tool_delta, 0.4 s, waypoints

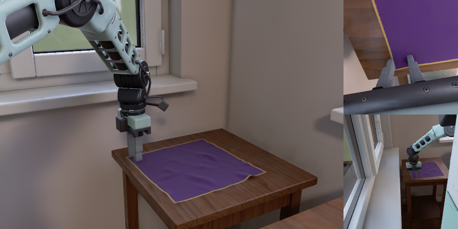R -103 384 837, 0 100 0, 52 0 -85, 28. Camera 398, 0 31 95, 100 0 0

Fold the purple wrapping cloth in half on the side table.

R499501502500500500490
